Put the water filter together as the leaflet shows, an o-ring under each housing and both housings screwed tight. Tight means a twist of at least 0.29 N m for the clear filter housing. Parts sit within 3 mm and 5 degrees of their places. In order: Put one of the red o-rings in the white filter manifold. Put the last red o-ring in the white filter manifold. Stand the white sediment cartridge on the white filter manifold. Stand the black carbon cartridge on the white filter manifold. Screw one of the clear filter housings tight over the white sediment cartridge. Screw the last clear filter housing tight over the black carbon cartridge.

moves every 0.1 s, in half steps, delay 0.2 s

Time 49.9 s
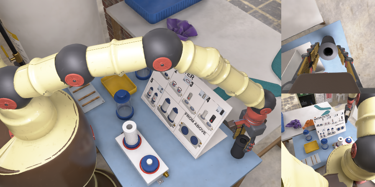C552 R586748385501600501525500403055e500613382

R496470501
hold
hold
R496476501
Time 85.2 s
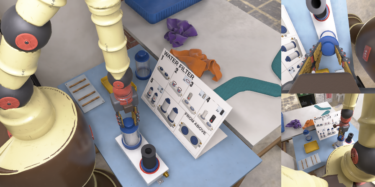C552 R472729401500600500404500473043e459556396

Re454512493
R500498498498504500500
hold
hold
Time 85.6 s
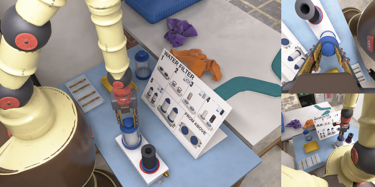C552 R472729401500600500401500489043e455557396

hold
hold
R500498498502520500500
R500498498500540500500
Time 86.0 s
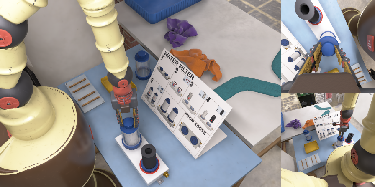C552 R471729401500600500401500490042e453557396

R500498498500552500500
R500498498500550498500
R500498498500536498500
hold
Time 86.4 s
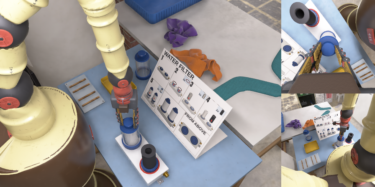C552 R472729401499600500401499514043e453557396

hold
hold
R500498498502502500517
hold
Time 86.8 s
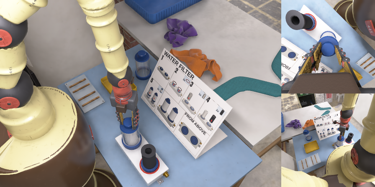C552 R471729401500600499403500524042e453558396

hold
R500498498500502500500
hold
hold
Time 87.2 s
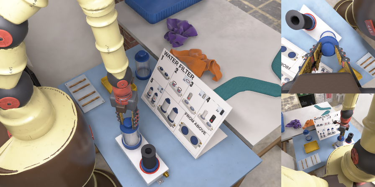C552 R472729401500600500403500524044e453557396

hold
hold
R498486500500498500506
R498466502500496500500
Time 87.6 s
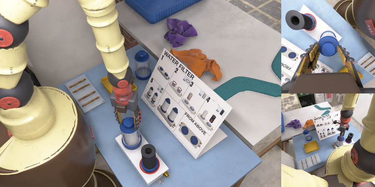C552 R472729401500600500403500525060e453557396

R502452518500488500500
R502450540500478500500
R507464564500468500500
R510480580500464500500
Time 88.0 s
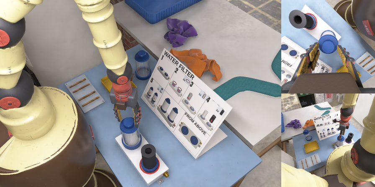C552 R472723403500600500402500519063e445552396

R512494587500462502500
R512500589500460502500
R510500588502460502500
R510500586502460500500
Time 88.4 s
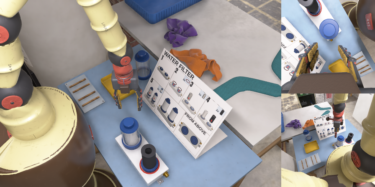C552 R474720422500600499400500490066e443552406

R510502586502460500500
R510504586502460502500
R510506588502462502500
R512506587502462502500
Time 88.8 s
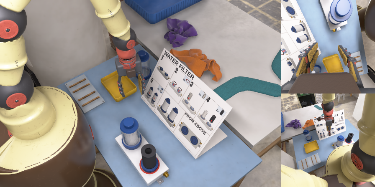C552 R476720438501600499406500466066e442555416

R512506587502460500500
R512506585504460499500
R510506586504460499500
R510506586502462502500
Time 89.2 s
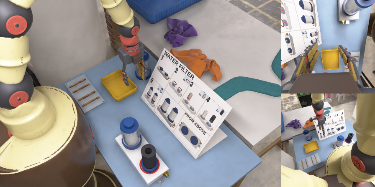C552 R479722458501600499421500439066e443559426

R512504585502462502500
R512504585502462500500
R512504587502460500500
R510504586502460500500
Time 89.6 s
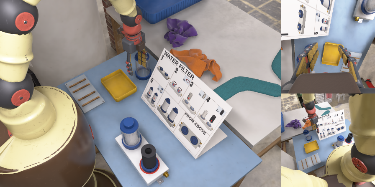C552 R481724476500600499440499420066e444565435

R510504586502462500500
R510504586502462500500
R511504582502464500500
R511502571502466500500
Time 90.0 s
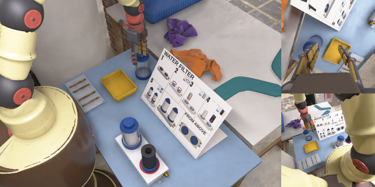C552 R483725492500600499461499408066e444572445

R507502556502472500500
R505500542502480500500
R501498524502488500500
hold
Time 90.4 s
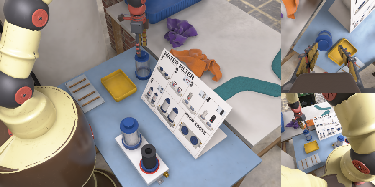C552 R485727507500600499484499401066e444577451

hold
hold
hold
hold
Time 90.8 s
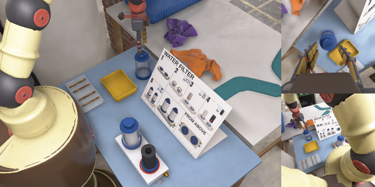C552 R485726509500600500486500401066e444578452

hold
R500496498
R500494498
hold
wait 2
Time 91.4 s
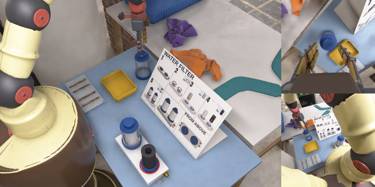C552 R485726509500600500486500401066e444578452

R497512496
R497530496
R497544495
R499542496
R499536496
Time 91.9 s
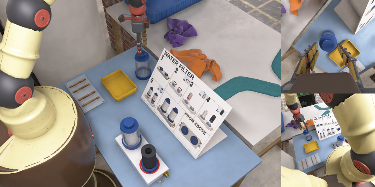C552 R485733509500600500486500401066e446581454

R499530496
R499516496
hold
hold
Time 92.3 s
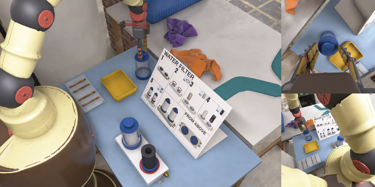C552 R485739509500600500486500401066e447586456

R497496496500500500467
hold
hold
hold
hold
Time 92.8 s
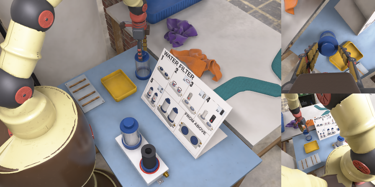C552 R485739509500600500486500401065e447586456

hold
hold
hold
hold
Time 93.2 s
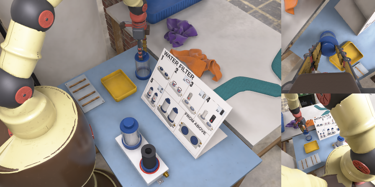C552 R485739509500600500486500401043e447586456

hold
R500494498
R500478498
R500458498
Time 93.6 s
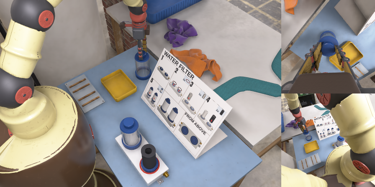C552 R485739509500600500486500401042e447586456

R500438498
R497430496
R497440496
R498456498
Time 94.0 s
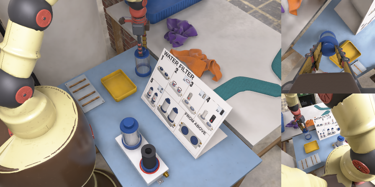C552 R485727509500600500486500401042e445579452

R500476498
hold
hold
hold
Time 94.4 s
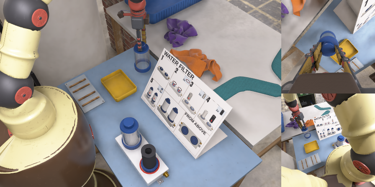C552 R485724509500600500486500401042e443576450

hold
hold
hold
R497494496
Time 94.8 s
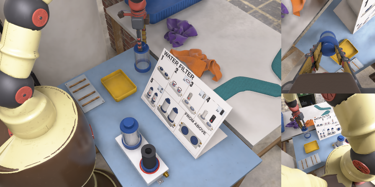C552 R485724509500600500486500401042e443576450

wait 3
R497486486500494500500
R495476475500484500500
R492464461500474500500
R490456451500468500500
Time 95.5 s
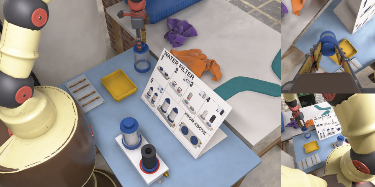C552 R484722507500600500491500400042e443574449

R489450445500464502500
R488448443500462502500
R488448443498462500500
R490448443498460500500
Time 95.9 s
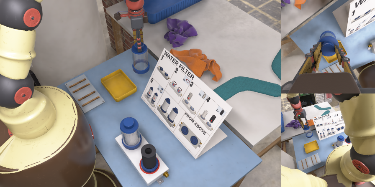C552 R483713497500600501515501401042e439565440

R490448441498460500500
R487448439498460500500
R487454435498460500500
R488462433500460500500
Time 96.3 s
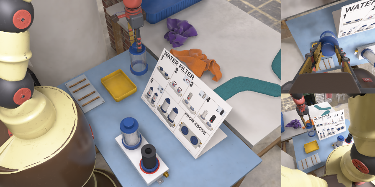C552 R481704485500600500542500409042e435556430

R492470430500460500500
R495472427498460500500
R501472426498460500500
R505474427498462500500
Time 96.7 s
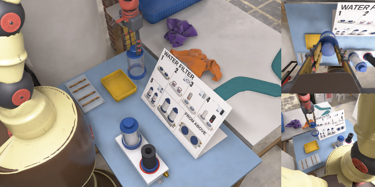C552 R479697472500600501566500425042e430550420

R507474427498462500500
R505474427498460500500
R505472425500460500500
R505474425500460500500
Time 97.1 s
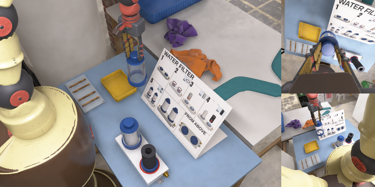C552 R481692455500600500586500449042e427546411

R507474425498460500500e492484469
R507474427498460500500e494486471
R507474427498460500500e489486468
R507474427500460500500e483490469
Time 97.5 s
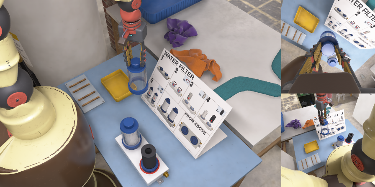C552 R483688441499600501597501475042e424542402

R507474425500460498500e483490469
R507474425498462498500
R505480425498462500500
R507486427498460500500
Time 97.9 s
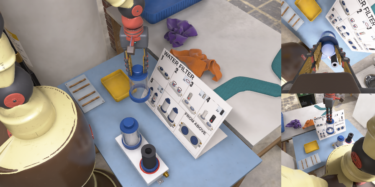C552 R484684428500600501600500500042e419539394

R509490425500460500500
R509492423498460498500
R506496421498460500500
R507496423498460498500
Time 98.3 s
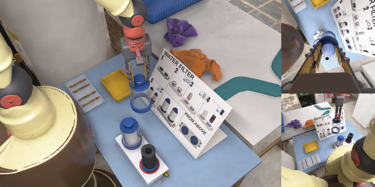C552 R486682411500600500595500531042e417538389

R507496423500460500500
R507496423500460500500
R507498423498460500500
R509498423498460498500
